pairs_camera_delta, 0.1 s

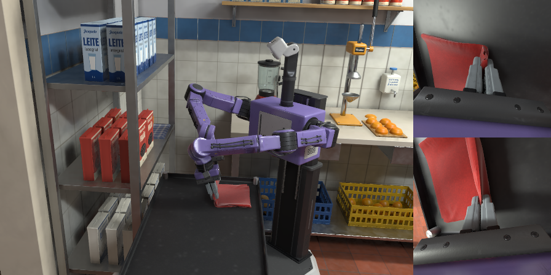R 45 180 1681, 21 97 -11, -95 23 19, 6. L 32 235 1546, 28 91 31, -95 23 20, 9. Camera 1651, 3 -94 -35

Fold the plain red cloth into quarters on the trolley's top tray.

R: position x=-10 y=+9 z=+5 rotation rx=+0.0 ry=-0.1 rz=+0.2 grip=+10 | L: position x=-9 y=+9 z=+4 rotation rx=+0.1 ry=-0.1 rz=+0.2 grip=+14
